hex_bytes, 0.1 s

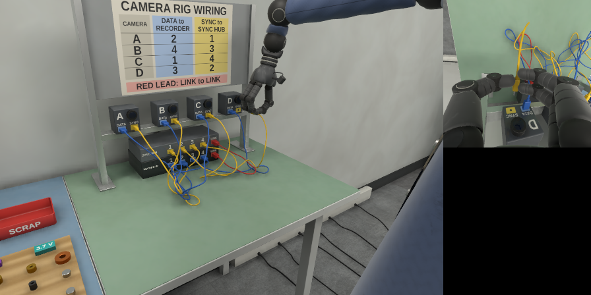R 127 292 1052, -23 96 -14, -74 -26 -61, 3, tips 0 -15 159, 15 10 159, -15 12 160. Base. Camera 1296, 1 38 93, 100 -2 0

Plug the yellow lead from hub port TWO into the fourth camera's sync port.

77E7FB82C800800800FFF800800800800800800800800800800800800
